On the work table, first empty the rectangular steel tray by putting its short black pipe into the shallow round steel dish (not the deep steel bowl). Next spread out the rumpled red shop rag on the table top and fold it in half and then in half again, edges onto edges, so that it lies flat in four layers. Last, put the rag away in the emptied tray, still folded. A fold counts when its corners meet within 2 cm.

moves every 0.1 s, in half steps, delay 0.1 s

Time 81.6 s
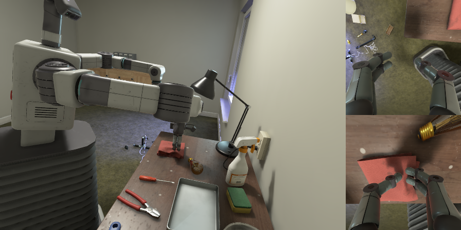C520 R514622460501600500484500401008t500488643i512513645m488513645e499535371 L478596533507600498483499401049t500534645i512468647m488468647e386531566

R511510496
R509516497
R505522497
R500520498t500499500
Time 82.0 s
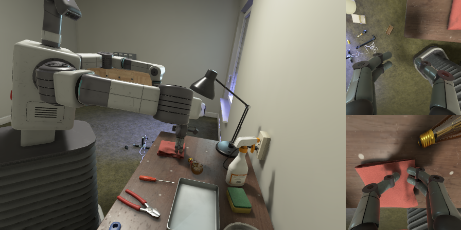C520 R516625459500600500485500401015t500484646i512516647m488515646e499536371 L478596533507600498483499401049t500534645i512468647m488468647e386531566

R498512500m500501500
R498506500
hold
Rm500502501
Ri500501500
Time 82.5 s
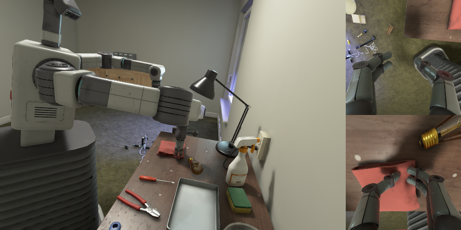C520 R516627459500600500485500401014t500484645i512516647m488515646e499538372 L478596533507600498483499401049t500534645i512468647m488468647e386531566

Rt500502500i500497500m500500501
Rt500504500i500495500m500497501
Rm500496501
Rt500504500i500494500m500496500
Rt500505500i500494500m500495500
Rt500505500i500494500m500495500
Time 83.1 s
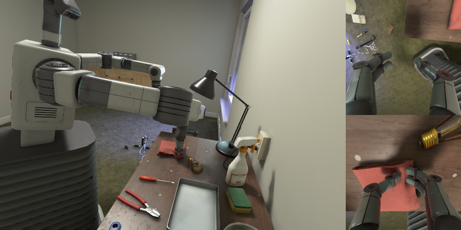C520 R516627459500600500485500401008t500486645i512512647m488512647e499538372 L478596533507600498483499401049t500534645i512468647m488468647e386531566

Rt500506500i500493499m500495500
Rt500502499i500493499m500494500
Rt500501499i500493499m500499499
Rt500503499i500497499m500498499
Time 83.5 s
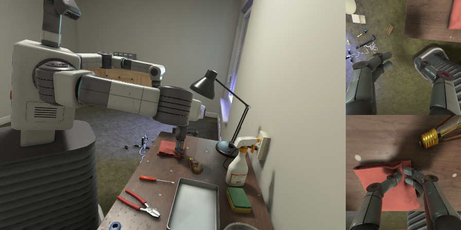C520 R516627459500600500485500401003t500489647i512507648m488510647e499538372 L478596533507600498483499401049t500534645i512468647m488468647e386531566

Rt500515494i500490495m500490496
Rt500525487i500483490m500482492
Rt500530481i500477486m500477488
hold
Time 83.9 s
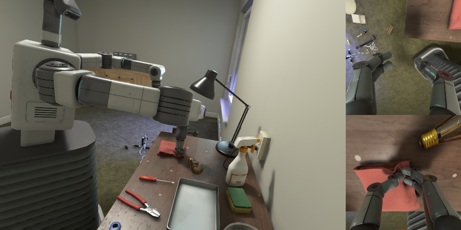C520 R517627459500600500485500401000t500493645i512505647m488507646e499538372 L478596533507600498483499401049t500534645i512468647m488468647e386531566

Rt500527483i500478487
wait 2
R494490499505500497500
R490478500507500495500
R487462502512500492500
R485452504514500490500
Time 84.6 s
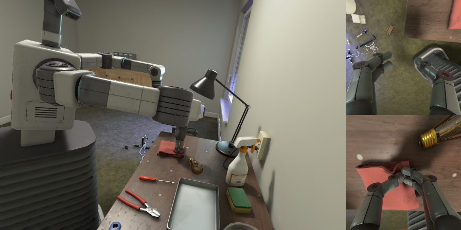C520 R516625459503600503485504401000t500493644i512505647m488507645e499536368 L478596533507600498483499401049t500534645i512468647m488468647e386531566

R485456504512500490500e496480479
R487466504509500493500
R494480501
hold
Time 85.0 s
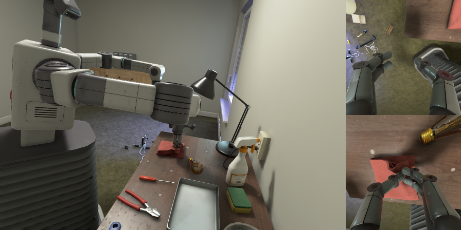C520 R514617460509599511486513402000t500493644i512505647m488506645e498533364 L478596533507600498483499401049t500534645i512468647m488468647e386531566

hold
hold
R489490506501500496500
R478482512502500490500
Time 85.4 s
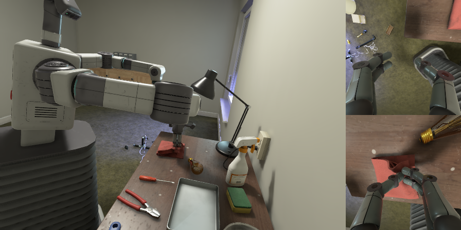C520 R514617460509599511486513402000t500493644i512505647m488506645e498533364 L478596533507600498483499401049t500534645i512468647m488468647e386531566

R465472524503500484500
R458472533505500485500
R457478547506500487500
R462492556507500493500
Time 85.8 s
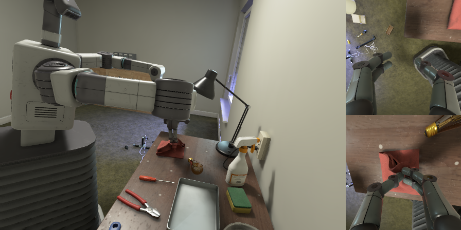C520 R508613465517598514487516402000t500493644i512505647m488506645e498531366 L478596533507600498483499401049t500534645i512468647m488468647e386531566

R470506558508500499500
R472516556508500503500e507508554
R475526550503500505500
R478530545501498506500
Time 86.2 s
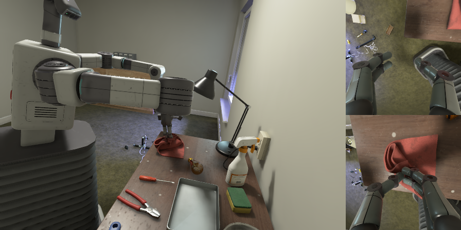C520 R501614478519596519487521403000t500493644i512505646m488506645e500532379 L478596533507600498483499401049t500534645i512468647m488468647e386531566

R484526532501498506500
R488516520
R492508509502500502500
hold
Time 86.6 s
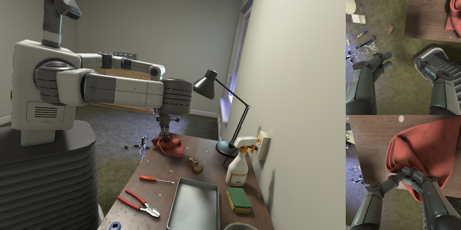C520 R498620485515597519487521403000t500493644i512505646m488506645e500535384 L478596534507600498483499401049t500534645i512468647m488468647e386531566

hold
R498498500
hold
Rt500523486i500481489m500483491
Rt500509494i500495495m500496497
Rt500489500i500513500m500512501
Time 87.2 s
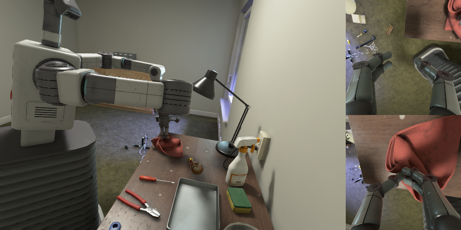C520 R498620485515597519487521403000t500493644i512505646m488506645e500535384 L478596534507600498483499401049t500534645i512468647m488468647e386531566

Rt500480501i500521500m500519501
Rt500478502i500522501m500521502
Rt500487501i500519500m500519501
Rt500496500i500514500m500514500
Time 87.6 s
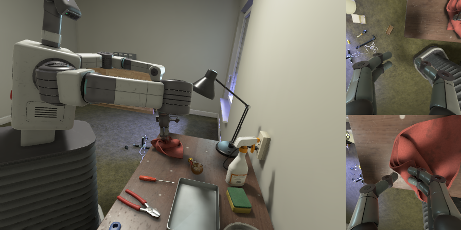C520 R498620485515597519487521403026t500477645i512520646m488520646e500535384 L478596534507600498483499401049t500534645i512468647m488468647e386531566

Ri500510500m500510500
Ri500506501m500506501
Ri500503501m500503501
Ri500501501m500501501
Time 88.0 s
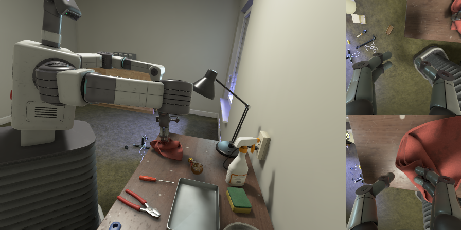C520 R498620485515597519487521403042t500472645i512532646m488531646e500535384 L478596534507600498483499401049t500534645i512468647m488468647e386531566

Ri500499501m500500501
Ri500498501m500499501
R498500500i500498501m500498501
R497500504i500497500m500498501
R494500509i500497500m500498501
R494502513i500497500m500498501
R491502517i500497500m500498500
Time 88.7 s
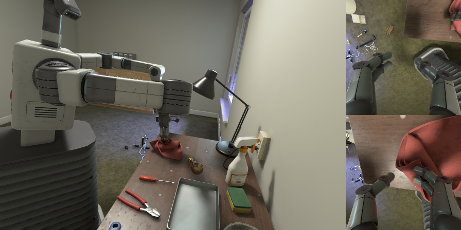C520 R497620486515597519487521403039t500472645i512528647m488528647e500535386 L478596533507600498483499401049t500534645i512468647m488468647e386531566

R491502517m500498500
R491502517i500498500
R491502517m500498499
R489502516
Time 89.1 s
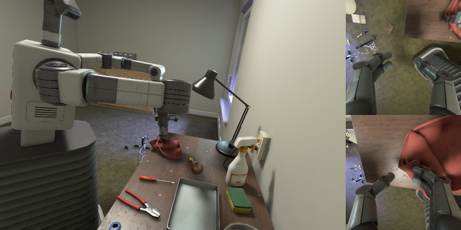C520 R496621489515597519487521403037t500472645i512526647m488527647e500536389 L478596534507600498483499401049t500534645i512468647m488468647e386531566

R492498513
R493490507
R496478499m500501500
R498462489
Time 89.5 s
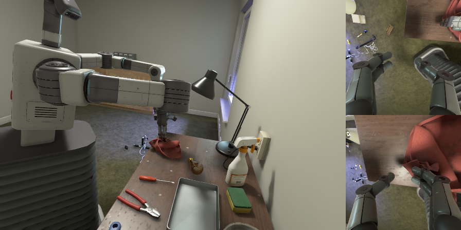C520 R495621492515597519487521403035t500472645i512525647m488525646e500536392 L478596534507600498483499401049t500534645i512468647m488468647e386531566

R504456474i500501500
R509460457500500502500
R515472436495500503500
R522486419493500503500e498490431
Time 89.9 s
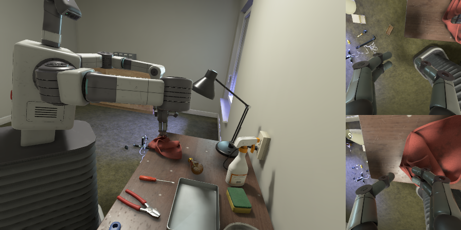C520 R496613486514597519487521403036t500472645i512526647m488526646e500532382 L478596534507600498483499401049t500534645i512468647m488468647e386531566

R532500408493500505500e495496426
R540510411493498507500e491504425
R552520422492496509500e490512441
R561528440492496511500
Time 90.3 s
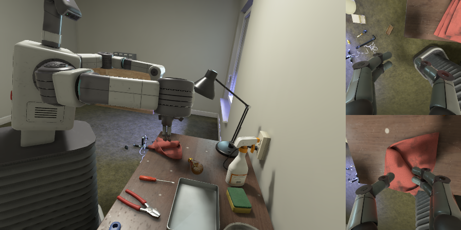C520 R503613468510598514487516402036t500472645i512526647m488526646e499532367 L478596533507600498483499401049t500534645i512468647m488468647e386531566

R560534456494496511500
R547524474497496508500
R529514485497498504500
hold
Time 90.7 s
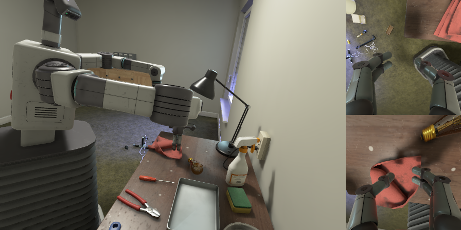C520 R514619460503599511489512401036t500472645i512526647m488526646e498535363 L478596533507600498483499401049t500534645i512468647m488468647e386531566

R500498498
R498496500500500500500
R498496500
hold
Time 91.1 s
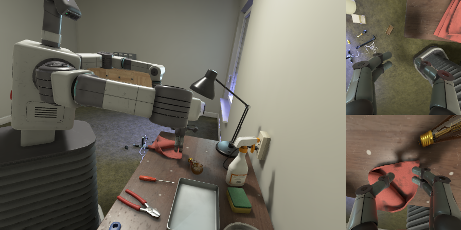C520 R516620459502599511489511401036t500472645i512526647m488526646e498535363 L478596533507600498483499401049t500534645i512468647m488468647e386531566

hold
hold
R498496502
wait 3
R495504495496498501500t500501500i500499500
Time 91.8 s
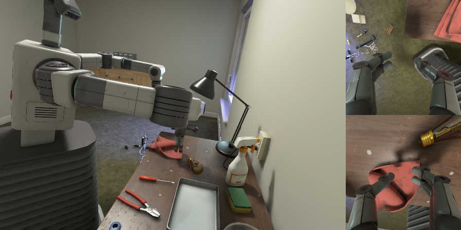C520 R516620459502599511489511401036t500472645i512526647m488526646e498535364 L478596533507600498483499401049t500534645i512468647m488468647e386531566

R493512491492498501500t500506499i500495499m500495499
R494524487487498502500t500501500i500497500m500498500
R494530485486498502500t500504499i500496499m500496499
R496532489489498502500t500512496i500490497m500490497
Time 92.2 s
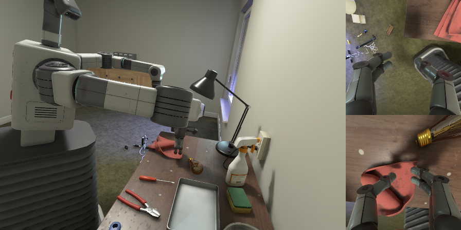C520 R515624457501600504490504401030t500475645i512523646m488523646e498536366 L478596533507600498483499401049t500534645i512468647m488468647e386531566

R497528495t500502500i500498500m500498500
R498520498498500500500t500497501i500503501m500502501
R498510498t500494503m500505502
hold
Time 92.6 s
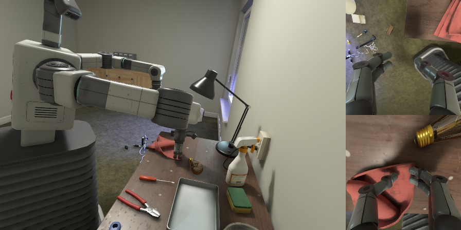C520 R515630456500600500491500400026t500478645i512520646m488520646e499538368 L478596533507600498483499401049t500534645i512468647m488468647e386531566

Rt500498501i500503501m500503501
Ri500503501m500504502
Rt500497500i500504501
Rm500504501
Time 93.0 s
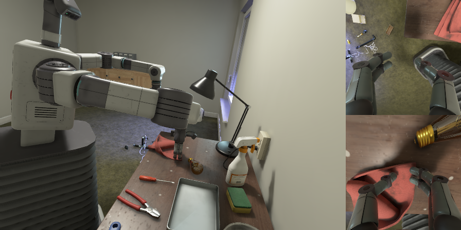C520 R515630456501600500491500400028t500477645i512522646m488521646e499538368 L478596534507600498483499401049t500534645i512468647m488468647e386531566

R496502497t500504501i500497501m500497501
Rt500504500m500496500
Rt500505500i500495500m500496500
Rt500506500i500494500m500495500
R498502500i500494500m500495500
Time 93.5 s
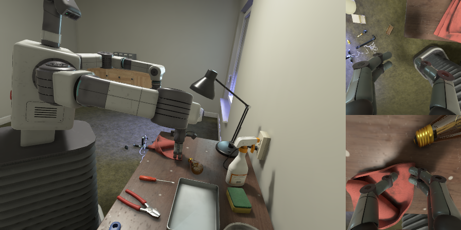C520 R515630456501600500491500400021t500480645i512518647m488518646e499538368 L478596533507600498483499401049t500534645i512468647m488468647e386531566

Rt500505500i500495500
Rt500505500i500495500m500495500
Rt500505500i500495500m500496500
Rt500505500i500495500m500496500
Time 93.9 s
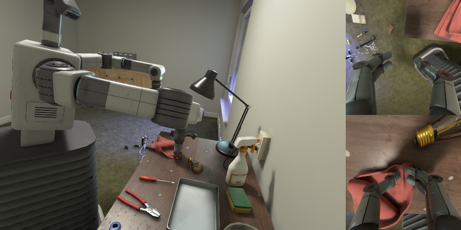C520 R515630456501600500491500400009t500486646i512512647m488513646e499538368 L478596533507600498483499401049t500534645i512468647m488468647e386531566

Rt500506500i500495500m500496500
Rt500506500i500495500m500496500
Rt500506500i500495500m500496501
Rt500501499i500494499m500495500
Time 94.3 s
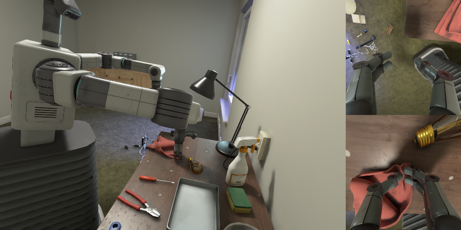C520 R515629456501600500491500400001t500491647i512509647m488509647e499538368 L478596533507600498483499401049t500534645i512468647m488468647e386531566

Rt500501499i500493499m500494500
Ri500497499m500493499
Rm500493499
Rt500512495i500491496m500492496
Rt500523488i500483491m500484491
Rt500531480i500475486m500477486
Rt500530481i500476487m500477487
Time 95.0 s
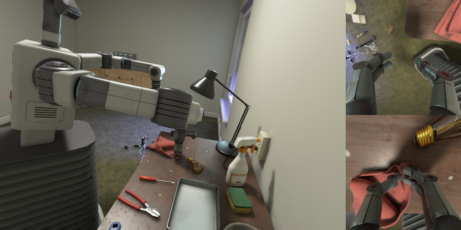C520 R515629456501600500491500400000t500490646i512506647m488506647e499538368 L478596533507600498483499401049t500534645i512468647m488468647e386531566

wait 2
R494494499502500498500
R490484500505500497500
R484466501509500493500
R479446504512500492500
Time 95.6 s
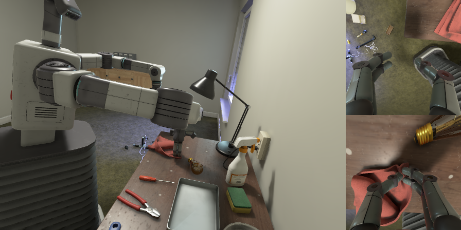C520 R513627456503600503491504400000t500491646i512505646m488505646e498537366 L478596534507600498483499401049t500534645i512468647m488468647e386531566

R474434508514502490500e494472475
R472432511514504490500
R467426517512506492500
R462422522509508495500
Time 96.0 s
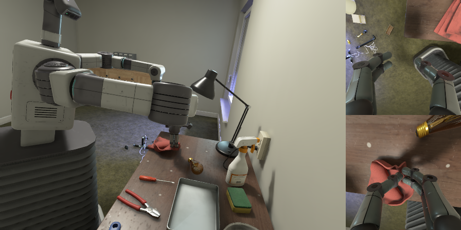C520 R509615458509599512489513401000t500491646i512505646m488505646e497533361 L478596533507600498483499401049t500534645i512468647m488468647e386531566

R461420526509508495500
R461416528509510495500
R464414530509514497500
R470416531506516499500e504466523
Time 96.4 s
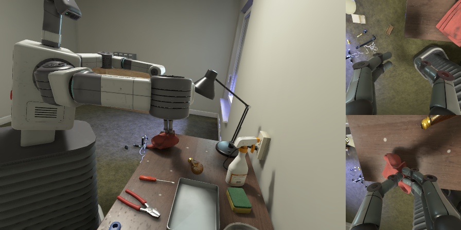C520 R501598463514597518483520403000t500491646i512504646m488505646e497528360 L478596533507600498483499401049t500534645i512468647m488468647e386531566

R476416534506520503500
R479416537505524505500
R483416538503526505500
R485414538503526505500
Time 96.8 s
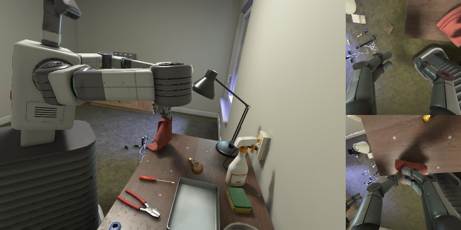C520 R497581471514597520468523408000t500491646i512504646m488505646e497521365 L478596533507600498483499401049t500534645i512468647m488468647e386531566

R485412538505528505500 L498496502500498500500
R488412536505532507500e499462542 L499496506500494500500
R494418534503534507500e496460544 L502494514502486502500
R500416533503538507500 L504492523501476504500
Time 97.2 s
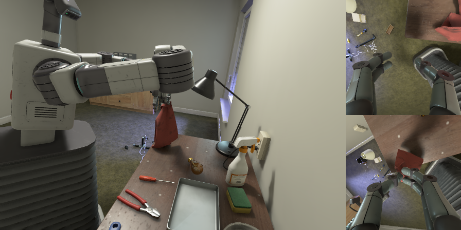C520 R495562480515597519445524420000t500491645i512504646m488505646e497512375 L478596535506600499488500401049t500534645i512468647m488468647e386530566

R503418529505542509500 L505490529499470506500
R506422525504542511500 L504492533499468506500
R508424526505540509500 L506492534501468504500
R508428526503538507500 L507490532501470504500
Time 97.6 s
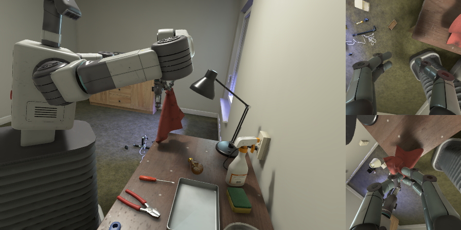C520 R496547485513598517425521438000t500491645i512504646m488505646e496507381 L480595541503600499508499400049t500534645i512468647m488468647e387530565

R503446517503530507500 L504492523501476504500
R502462511501520504500 L502494514500484502500
hold
R498492500 L498496500500498500500
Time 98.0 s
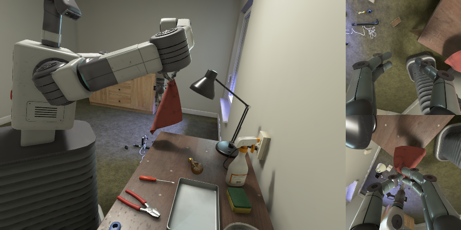C520 R497537489512598516413519454000t500492645i512504646m488505646e494502388 L481594546500600500523500403049t500534645i512468647m488468647e388530565

hold
hold
R498498500
hold
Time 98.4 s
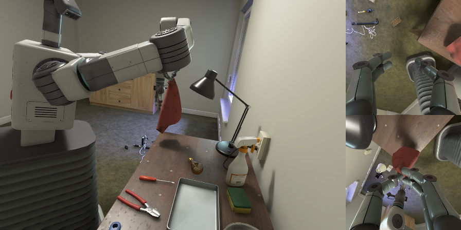C520 R497537489513598516414519453000t500492645i512504646m488505646e494502388 L481594546500600500524500403049t500534645i512468647m488468647e388530565

hold
R500498498
hold
R498498498
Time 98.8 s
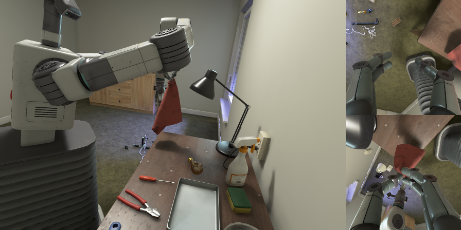C520 R497537489513598516414519453000t500492645i512504646m488505646e494502388 L481594546500600500523500403049t500534645i512468647m488468647e388530565

hold
hold
hold
hold
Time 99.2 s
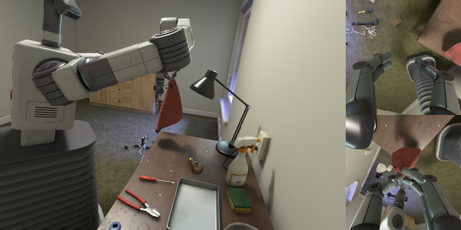C520 R497537489513598516414519453000t500492645i512504646m488505646e494502388 L481594546500600500523500403049t500534645i512468647m488468647e388530565

hold
hold
hold
hold
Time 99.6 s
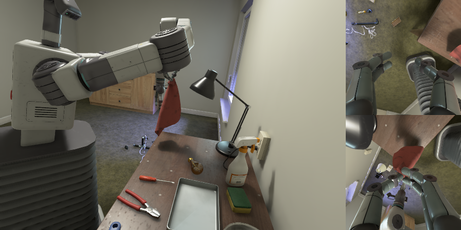C520 R497537489513598516414519453000t500492645i512504646m488505646e494502388 L481594546500600500523500403049t500534645i512468647m488468647e388530565

hold
hold
hold
hold
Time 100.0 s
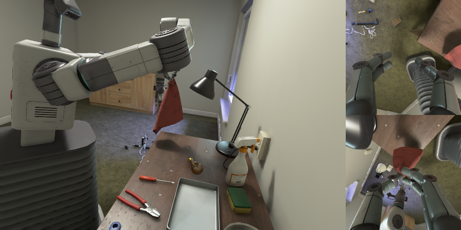C520 R497537489513598516414519453000t500492645i512504646m488505646e494502388 L481594546500600500523500403049t500534645i512468647m488468647e388530565

hold
hold
hold
hold
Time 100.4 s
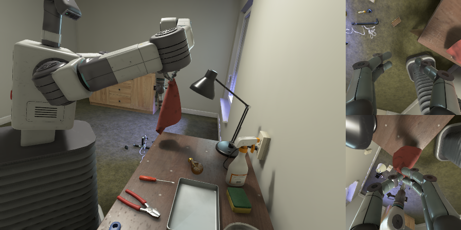C520 R497537489513598516414519453000t500492645i512504646m488505646e494502388 L481594546500600500523500403049t500534645i512468647m488468647e388530565

hold
hold
hold
hold
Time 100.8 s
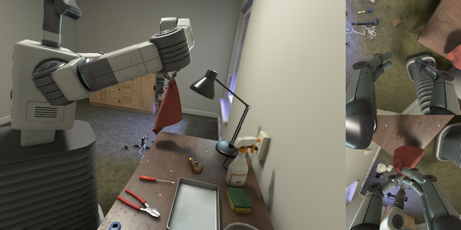C520 R497537489513598516414519453000t500492645i512504646m488505646e494502388 L481594546500600500523500403049t500534645i512468647m488468647e388530565

hold
hold
hold
hold
